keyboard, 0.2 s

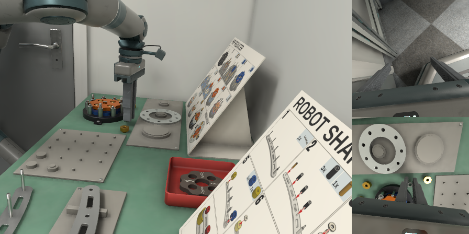R -115 338 895, 0 100 0, -22 0 -98, 15. L -389 920 1063, 44 89 -12, -25 -1 -97, 128. Camera 1218, 3 35 94, 100 -8 0

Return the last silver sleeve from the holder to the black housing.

R> r20 s1 x15
